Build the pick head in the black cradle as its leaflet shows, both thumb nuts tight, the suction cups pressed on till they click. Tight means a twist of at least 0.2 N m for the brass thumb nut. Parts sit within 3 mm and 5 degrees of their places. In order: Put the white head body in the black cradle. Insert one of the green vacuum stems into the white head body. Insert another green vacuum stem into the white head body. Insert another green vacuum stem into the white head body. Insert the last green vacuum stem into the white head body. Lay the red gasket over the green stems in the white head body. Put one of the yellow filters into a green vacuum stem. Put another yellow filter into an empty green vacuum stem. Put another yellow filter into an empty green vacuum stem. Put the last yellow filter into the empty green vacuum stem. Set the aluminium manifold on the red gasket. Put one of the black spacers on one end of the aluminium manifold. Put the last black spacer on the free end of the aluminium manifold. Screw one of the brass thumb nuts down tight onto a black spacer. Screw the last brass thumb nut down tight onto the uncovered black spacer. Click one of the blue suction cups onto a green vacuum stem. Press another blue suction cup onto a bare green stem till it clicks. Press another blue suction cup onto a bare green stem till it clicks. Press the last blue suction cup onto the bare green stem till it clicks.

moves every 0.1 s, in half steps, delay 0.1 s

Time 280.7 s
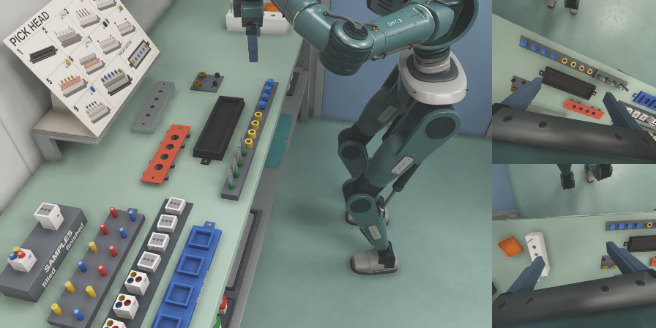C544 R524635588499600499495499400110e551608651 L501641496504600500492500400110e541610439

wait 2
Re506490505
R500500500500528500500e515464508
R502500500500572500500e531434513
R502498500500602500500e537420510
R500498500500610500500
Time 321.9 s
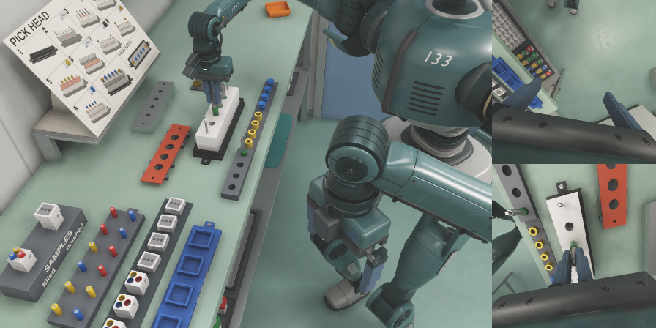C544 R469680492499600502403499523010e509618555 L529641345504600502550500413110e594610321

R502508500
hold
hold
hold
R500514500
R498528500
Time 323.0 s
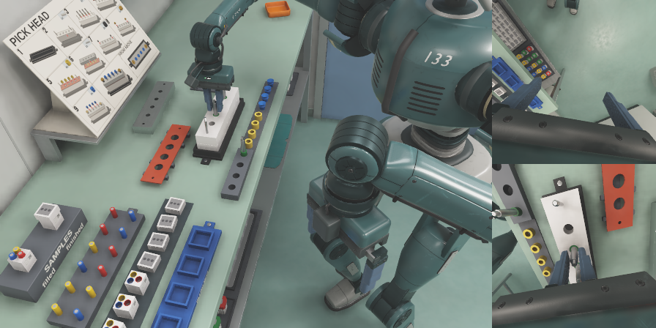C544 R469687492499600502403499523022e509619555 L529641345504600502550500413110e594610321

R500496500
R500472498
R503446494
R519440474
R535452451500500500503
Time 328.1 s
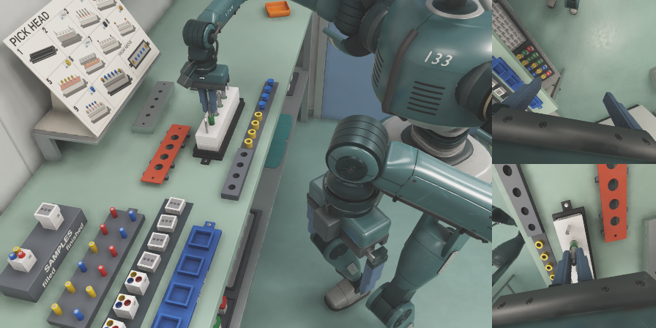C544 R466681483499600501403499523010e503616548 L529641345504600502550500413110e594610321

R500506500
R500502500
hold
hold
R500514500
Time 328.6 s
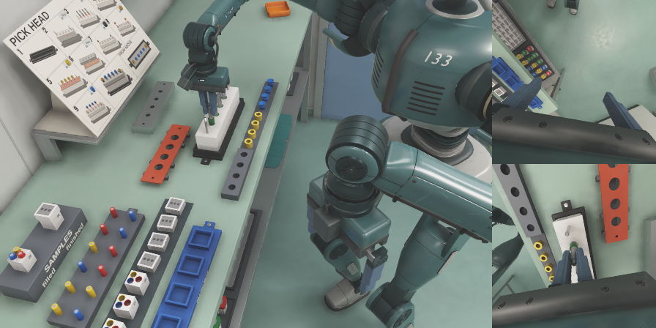C544 R466682483499600501403499523010e503616548 L529641345504600502550500413110e594610321

R500528500
R500528500
R500518498500500500515
R500508498500500500513
hold
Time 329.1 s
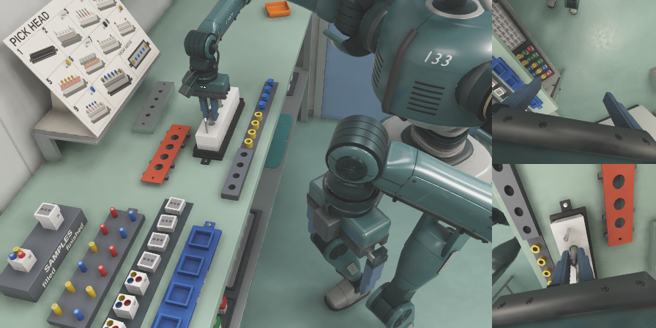C544 R466687483499600501403499523018e502617548 L529641345504600502550500413110e594610321

hold
R500494500
R500472500
R498448498
R489432493
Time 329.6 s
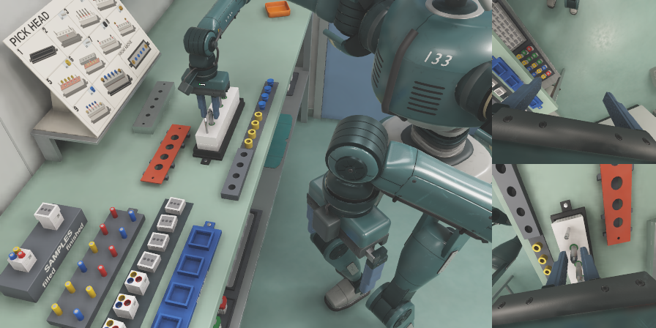C544 R466684482499600501403499523023e502616548 L529641345504600502550500413110e594610321

R471432487500500500540
R442470478500500500540
R418514472500500500540e455484443
R408540471502500500539
R408544471
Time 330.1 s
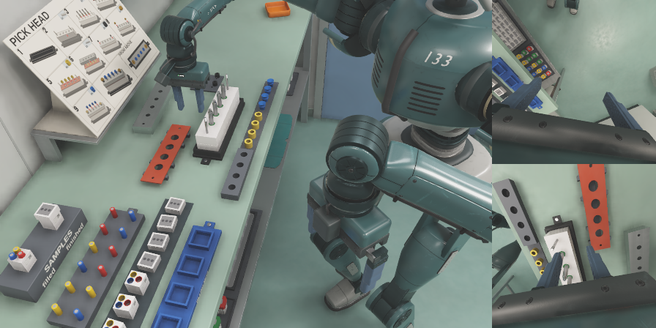C544 R452676477500600501403499523048e496613541 L529641345504600502550500413110e594610321

R416550472
R426554475
R449560483
R475564491
R490558499
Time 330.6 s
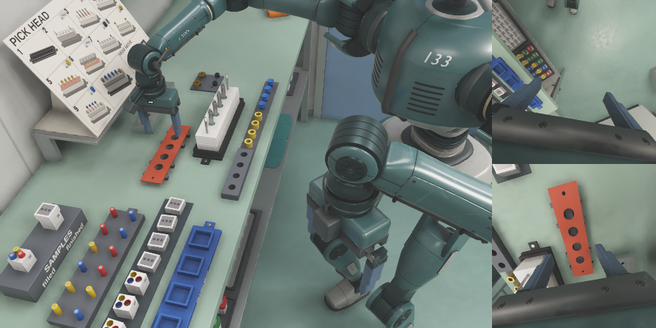C544 R435690471500600502403499523074e486615524 L529641345504600502550500413110e594610321

R496546502
R498526502
hold
hold
R504516502
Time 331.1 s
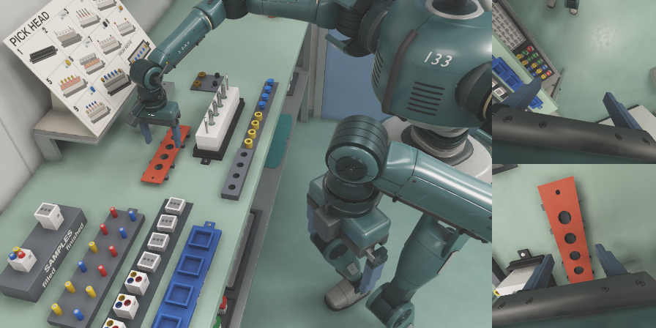C544 R434698471499600501403499523074e485619522 L529641345504600502550500413110e594610321

R508534503
R508542501
R504536498e497506492
R500520498
hold
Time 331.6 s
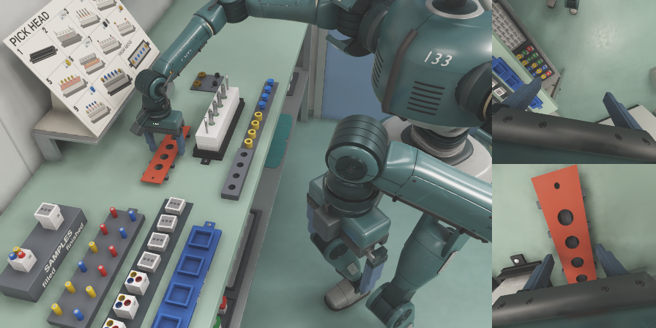C544 R435706471499600502403499523074e485621521 L529641345504600502550500413110e594610321

hold
R500500500500500500473
hold
hold
hold
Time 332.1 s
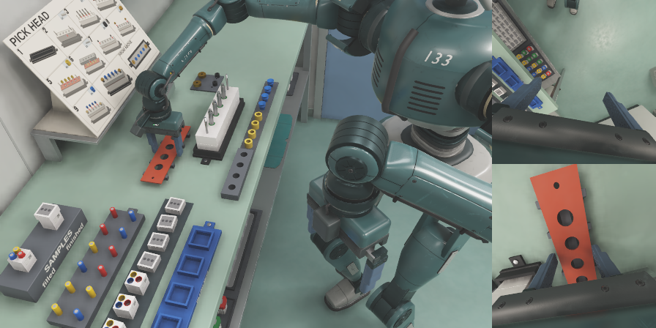C544 R435706471499600501403499523058e485621521 L529641345504600502550500413110e594610321

hold
hold
R502496502
R505474507
R511448515
R523432534
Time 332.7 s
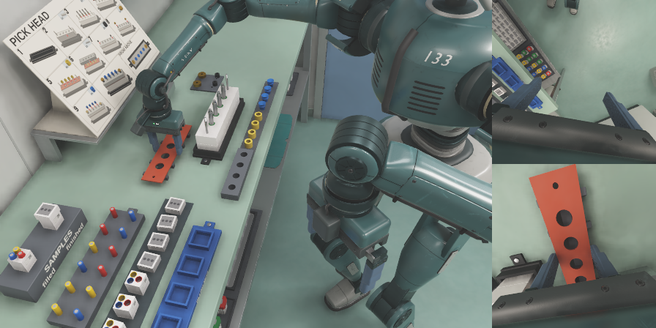C544 R435704472499600502403499523057e485620522 L529641345504600502550500413110e594610321

R537432554
R546434565
R550434567
R551436569
R551438569
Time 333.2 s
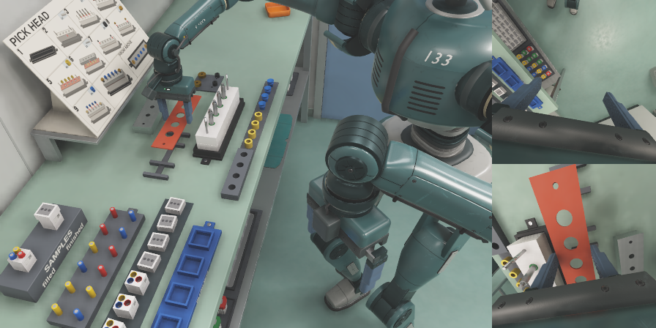C544 R445686485498600501403498523057e496615540 L529641345504600502550500413110e594610321

R544446561
R533458550
R521482532
R510504517
hold
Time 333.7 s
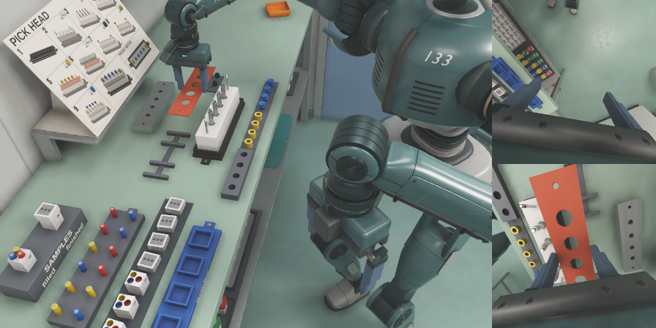C544 R455675499498600501403498523057e508617553 L529641345504600502550500413110e594610321

R502504502
hold
hold
R518498498501498506500
R537498494503498514500
R553500491504500522500
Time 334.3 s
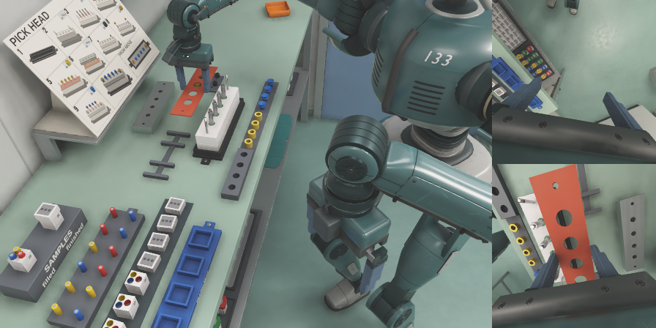C544 R457676500498600502403497522057e510618555 L528641345504600502550500413110e594610321

R557502488506500523500
R549502489504500519500
R535502491503500512500
R519508496501500506500
R506512499
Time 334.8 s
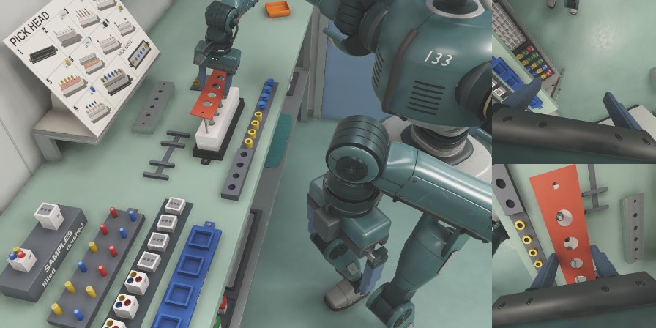C544 R469676498480598506405479522057e518621560 L529641345504600502550500413110e594610321

R500510502
hold
R500500500
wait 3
R498502498
R498504498500500502500
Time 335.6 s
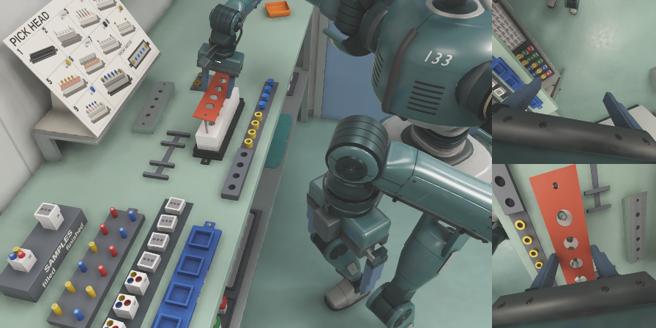C544 R470678498479598506405478522057e518621561 L529641345504600502550500413110e594610321

R500506498
R500508500
R500510500
R500510498
R502508498
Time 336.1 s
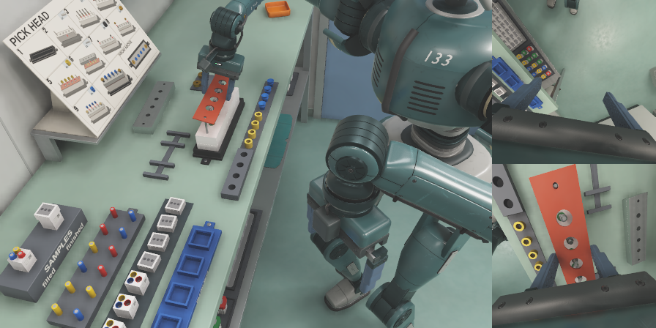C544 R469679498478597506405478522057e518621561 L529641345504600502550500413110e594610321

R502506500
R500506500
R500506500
R500506498500500498500
R500506500497500490500
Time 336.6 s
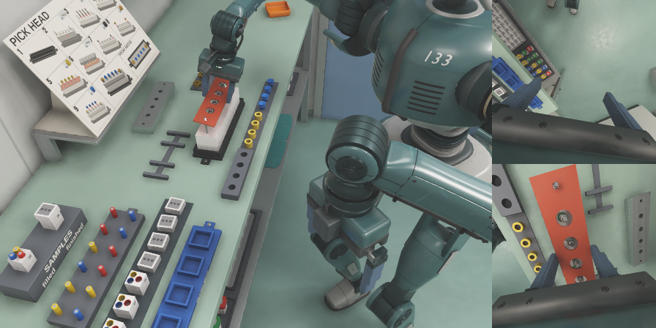C544 R469681497478597506405478522057e518621560 L529641345504600502550500413110e594610321

R500506500494500479500
R500506500493500473500
R500504500495500473500
R500502500496500483500
R500502500499500494500
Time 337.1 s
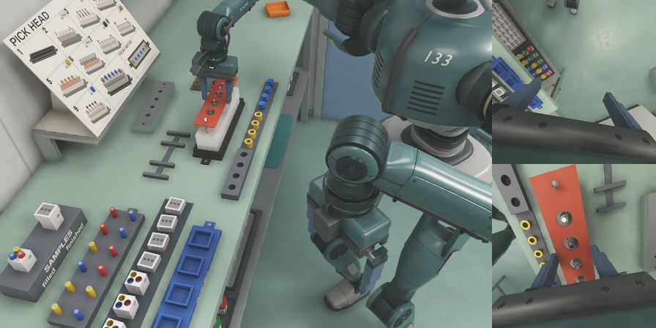C544 R470683497496600502403496522057e515620558 L529641345504600502550500413110e594610321

R500500500
hold
R500502500
R500514500
R500528500
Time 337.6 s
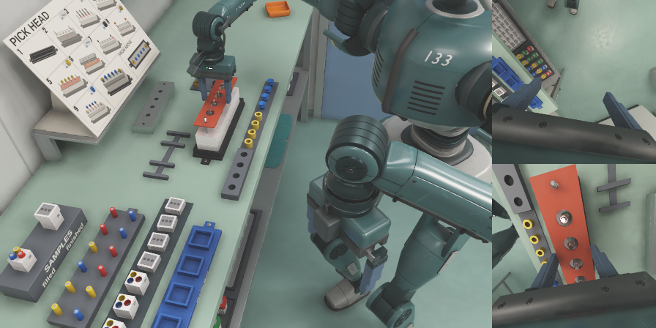C544 R470683497499600501403498522057e514620558 L529641345504600502550500413110e594610321

R498532500
R498530500498500500500
R500522498
R502514498500500500514
R502506498500500500513
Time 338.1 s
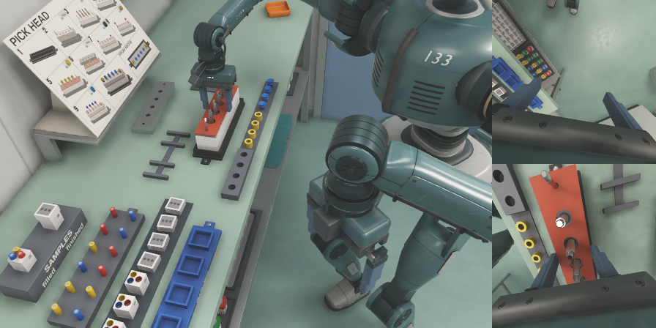C544 R470691497499600500403499522058e514620558 L529641345504600502550500413110e594610321

R500502500
hold
R500494502
R498472502
R500446498
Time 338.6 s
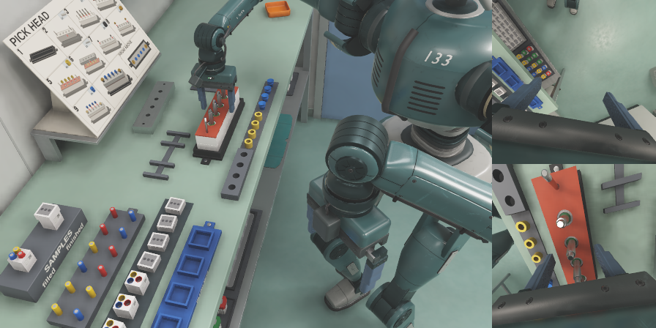C544 R470691497499600500403499522070e514620558 L529641345504600502550500413110e594610321

R516434481
R536438461500500500467
R556466439502500500500
R568494426
R572514427e461484470 Le500500502
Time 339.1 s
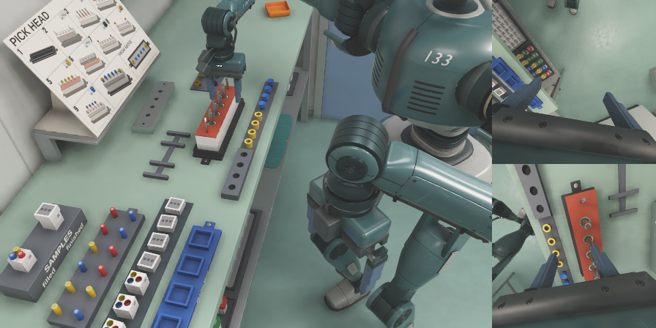C544 R479677488498600501403498522055e512619557 L529641345504600502550500413110e594610321

R567524436
R544540458
R524558478
R507566493
R502568498
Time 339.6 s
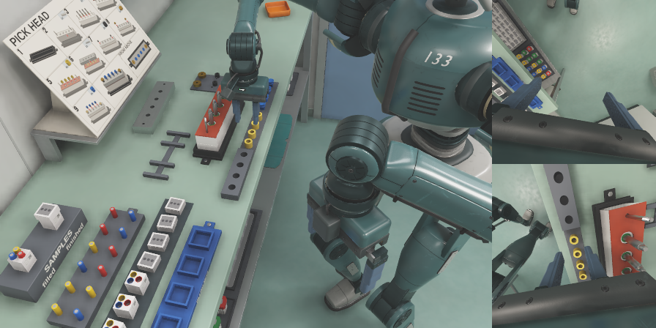C544 R491688476499600501403498522037e504617549 L529641345504600502550500413110e594610321

R500560502
R500546502
R500524502
hold
R500500500
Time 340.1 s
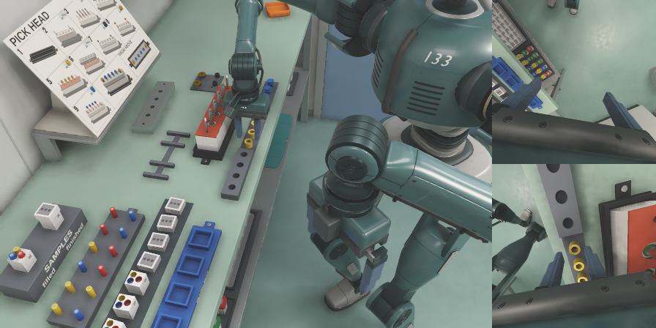C544 R491699476499600501403499522037e502620547 L529641345504600502550500413110e594610321

hold
R500502500
R498512500
R496526502
R496530502
R498526502
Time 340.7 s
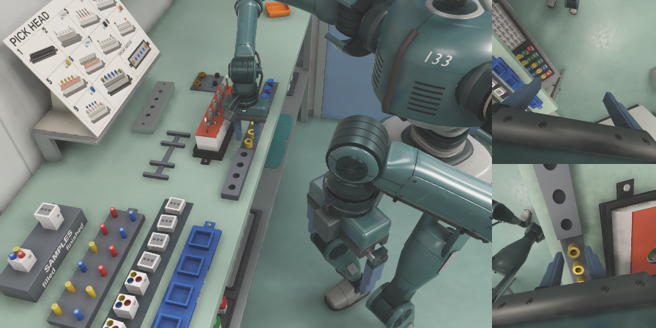C544 R490702476499600501403499522037e501620547 L529641345504600502550500413110e594610321

hold
R500504500
hold
R500500500500500500473
hold
hold
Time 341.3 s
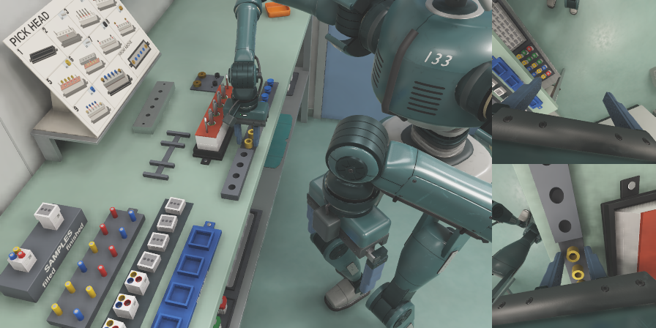C544 R490705476499600501403499522037e500621546 L529641345504600502550500413110e594610321

hold
hold
hold
R500486500
R500462498
